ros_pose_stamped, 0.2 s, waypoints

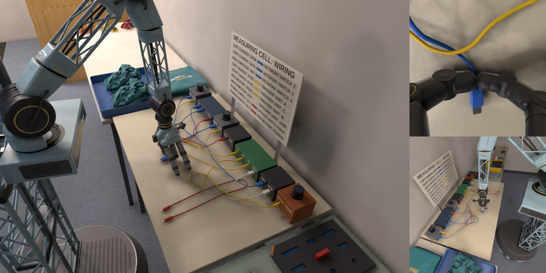R 490 155 7, 3 -5 -100, 40 -91 5, 0, tips 0 -13 158, 30 114 165, 0 8 160, -30 115 165. Base. Camera 413 -843 909, 19 76 -62, 97 -23 1
pose: {position: {x: 0.4904, y: 0.1545, z: 0.0070}, orientation: {x: 0.978, y: 0.206, z: 0.008, w: 0.026}}
gripper: {position: 0.0000}
thumb: {thumb_x: 0.0000, thumb_y: -0.0134, thumb_z: 0.1579}
index: {index_x: 0.0303, index_y: 0.1145, index_z: 0.1648}
middle: {middle_x: 0.0000, middle_y: 0.0075, middle_z: 0.1601}
ring: {ring_x: -0.0303, ring_y: 0.1147, ring_z: 0.1650}
base: {forward: 0.0000, left: 0.0000, turn_left: 0.000}

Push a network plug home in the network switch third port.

pose: {position: {x: 0.4906, y: 0.1539, z: 0.0076}, orientation: {x: 0.978, y: 0.206, z: 0.008, w: 0.026}}
thumb: {thumb_x: 0.0000, thumb_y: -0.0059, thumb_z: 0.1539}
index: {index_x: 0.0303, index_y: 0.1073, index_z: 0.1695}
middle: {middle_x: 0.0000, middle_y: -0.0040, middle_z: 0.1536}
ring: {ring_x: -0.0303, ring_y: 0.1082, ring_z: 0.1691}
